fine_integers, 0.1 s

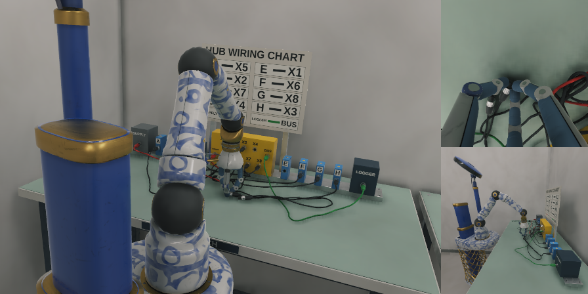R 513 147 18, 3 0 -100, 94 34 3, 5, tips 0 -19 147, 4 2 146, -7 5 147. Base. Camera -485 -437 545, 81 51 -31, 55 -83 6
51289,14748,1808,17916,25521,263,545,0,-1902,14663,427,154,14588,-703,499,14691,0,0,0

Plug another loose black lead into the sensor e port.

50293,16833,1683,17923,25534,267,0,0,-1002,14263,-573,-346,13888,397,-201,13891,-5,0,-3
